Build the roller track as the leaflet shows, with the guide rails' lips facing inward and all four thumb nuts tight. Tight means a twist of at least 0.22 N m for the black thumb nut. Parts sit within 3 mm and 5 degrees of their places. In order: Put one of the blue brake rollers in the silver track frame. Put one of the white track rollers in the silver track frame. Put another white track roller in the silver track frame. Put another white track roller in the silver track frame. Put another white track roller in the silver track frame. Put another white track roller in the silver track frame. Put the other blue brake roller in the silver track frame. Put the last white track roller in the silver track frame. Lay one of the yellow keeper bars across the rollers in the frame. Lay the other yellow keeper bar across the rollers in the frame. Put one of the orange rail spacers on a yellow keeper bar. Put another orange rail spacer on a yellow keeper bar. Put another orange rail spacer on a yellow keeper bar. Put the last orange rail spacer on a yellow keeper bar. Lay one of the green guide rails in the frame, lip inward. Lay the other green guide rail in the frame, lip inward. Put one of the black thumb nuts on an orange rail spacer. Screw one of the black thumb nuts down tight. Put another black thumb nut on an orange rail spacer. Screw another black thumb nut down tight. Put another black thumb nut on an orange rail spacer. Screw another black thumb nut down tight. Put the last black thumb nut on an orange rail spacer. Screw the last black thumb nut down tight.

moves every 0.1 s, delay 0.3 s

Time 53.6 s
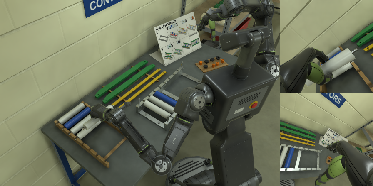C543 R587653524500600500456500590096t515488623i521606624m504606625r487607622l472604602e656630545 L450745464474594523571535439031t515477624i524431626m506430625r490458556l478458551e531744398

L512495506499506499500
L522491513498511498500
L526490516498513498500
L528490517498513498500
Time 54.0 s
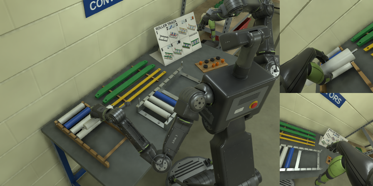C543 R587653524500600500456500590096t515488623i521606624m504606625r487607622l472604602e656630545 L451745465475594523570534437031t515477624i524431626m506430625r490458556l478458551e531744398

L537493523497516497500
L546496530495520497500
L552498532495521497500
L554499532495521497500
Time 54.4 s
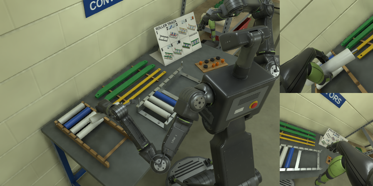C543 R587653524500600500456500590096t515488623i521606624m504606625r487607622l472604602e656630545 L464742474483596524556529422031t515477624i524431626m506430625r490458556l478458551e529741396

L554498533495521498500
L553497534495521498500
L553497534495521498500
L554498534495521499500e467485523
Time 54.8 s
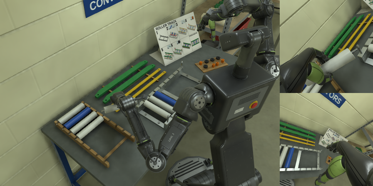C543 R587653524500600500456500590096t515488623i521606624m504606625r487607622l472604602e656630545 L487742488493598519530520407031t515477624i524431626m506430625r490458556l478458551e522737397

L554497534495521499500e464482529
L554496534495521500500e462478537
L548497530496519500500e469482541
L545498528496518500500e482501550
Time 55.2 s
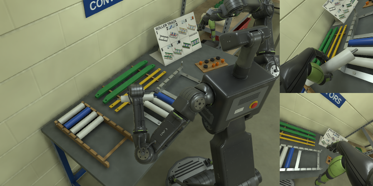C543 R587653524500600500456500590096t515488623i521606624m504606625r487607622l472604602e656630545 L509742503500599512499512401031t515477624i524431626m506430625r490458556l478458551e507730406

L546498529496518500500e494517561
L550498532496519501500e502521571
L552502533496522502500e509518573
L553508533495524503500e516515570
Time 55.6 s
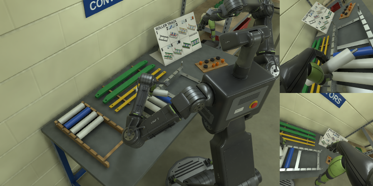C543 R587653524500600500456500590096t515488623i521606624m504606625r487607622l472604602e656629545 L529742515502600504471504404031t515477624i524431626m506430625r490458556l478458551e498729428

L547519528496520503500e521514553
L538532522498513502500
L526539513500507501500
L513537505
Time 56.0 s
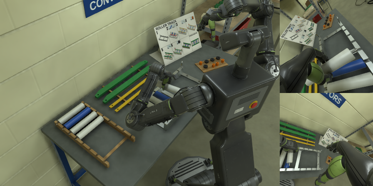C543 R587653524500600500456500590096t515488623i521606624m504606625r487607622l472604602e656629545 L548745528499600497445496417031t515477624i524431626m506430625r490458556l478458551e504736457

L504527501
L500512499
hold
hold
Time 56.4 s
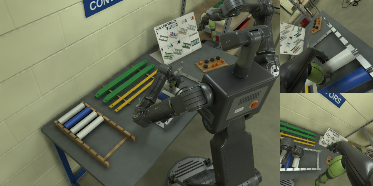C543 R587653524500600500456500590096t515488623i521606624m504606625r487607622l472604602e656629545 L557761533497600495437494422031t515477624i524431626m506430625r490458556l478458551e510742458

hold
L501507500
L501515500500499500500
L501517499t503480494r500499500
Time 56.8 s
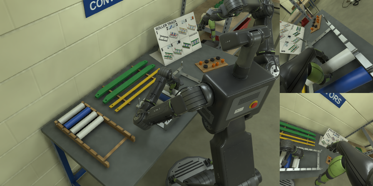C543 R587653524500600500456500590096t515488623i521606624m504606625r487607622l472604602e656629545 L557762533497600496438495422031t515477624i524431626m506430625r490458556l478458551e510742457

L501513500
L501507499
hold
L501499500
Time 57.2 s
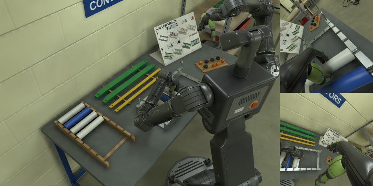C543 R587653524500600500456500590096t515488623i521606624m504606625r487607622l472604602e656629545 L557769533497600495438495422031t515477624i524431626m506430625r490457556l478458551e511744454

L501499500
Lt502485497i499508498m500506498
Lt501495499i500503499m500502499
Lt500501500i500499500m500499500
Lt500503500i500497500m500497500
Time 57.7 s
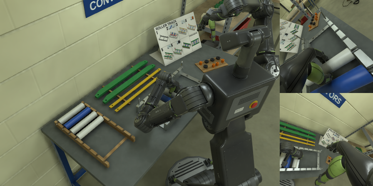C543 R587653524500600500456500590096t515488623i521606624m504606625r487607622l472604602e656629545 L557770534497600496438495422031t515477624i524431626m506430625r490457556l478458551e511744454

L501499499t500504500i500495500m500495500
Lt500504500i500494500m500495500r500502503l500502504
Lt500502500i500496500m500497500r500503504l500501503
Lr500502506l501502506
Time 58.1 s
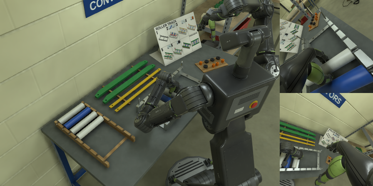C543 R587653524500600500456500590096t515488623i521606624m504606625r487607622l472604602e656629545 L557770534497600496438495422037t515480624i524428626m506428625r490457556l478458551e511744454

L501497499l500500503
L501486500l500500503
L500472499i500501500r500500502l500500502
L495459497r500500502
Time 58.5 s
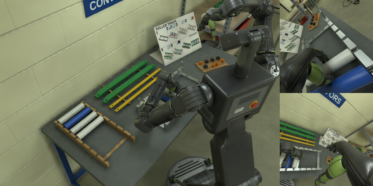C543 R587653524500600500456500590096t515488623i521606624m504606625r487607622l472604602e656629545 L557770533497600496438495422043t515482624i524424626m506424625r490460562l478460556e511744454

L487453492501498500500r500500502
L470462483502490499500r500500502l501500501
L453477475504481497500e480487454
L445489470505478496500
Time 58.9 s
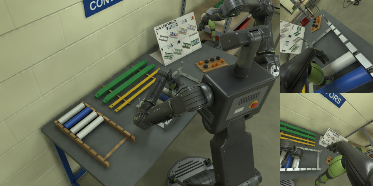C543 R587653524500600500456500590096t515488623i521606624m504606625r487607622l472604602e656629545 L555757533497600496439495421043t515482624i524424626m506424625r490460564l478460558e507739458

L444495468505478497500l500501501
L447498471504480499500
L452499474504482499500
L455499475504483499500
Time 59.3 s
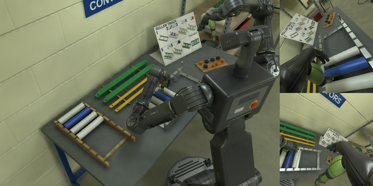C543 R587653524500600500456500590096t515488623i521606624m504606625r487607622l472604602e656629545 L535748522501600503462503408043t515482624i524425626m506424625r490460566l479460559e499732432

L456499476504483500500
L455499476504483500500
L451499473505482501500
L446499469505480501500
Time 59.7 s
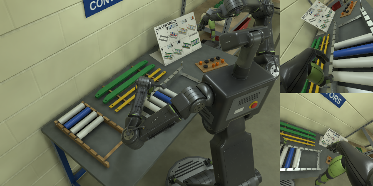C543 R587653524500600500456500590096t515488623i521606624m504606625r487607622l472604602e656630545 L514748510502600510488510401043t515482624i524425626m506424625r490460566l479461560e500721408

L443501468505478501500
L443501469504478501500
L444501469504479502500
L445500470504479503500
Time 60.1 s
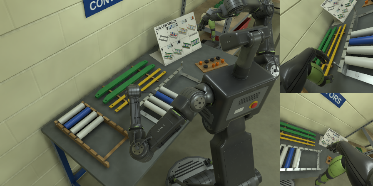C543 R587653524500600500456500590096t515488623i521606624m504606625r487607622l472604602e656630545 L489747497497598519520519404043t515482624i524425626m506424625r490460566l479461560e513727396

L445501470505478503500
L445501470505478503500
L445504470504478504500
L446509471504478504500
